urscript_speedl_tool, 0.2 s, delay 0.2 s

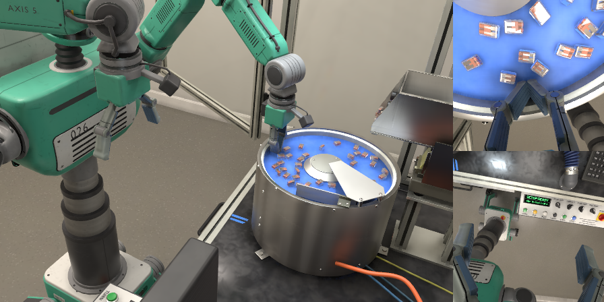R -152 414 648, 0 100 0, -48 0 -88, 116. L 153 642 980, 0 100 0, -54 0 -84, 0. Base. Camera 651, 2 56 83, 100 -4 0

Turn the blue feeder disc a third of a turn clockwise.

speedl(in_tool([0.000, 0.000, 0.000, 0.00, 0.00, 0.00]), a=5) # right
rq_move(0) # right
speedl(in_tool([0.001, -0.005, 0.002, 0.02, 0.01, 0.05]), a=5) # left
rq_move(255) # left
set_base([0.000, 0.000, 0.00])
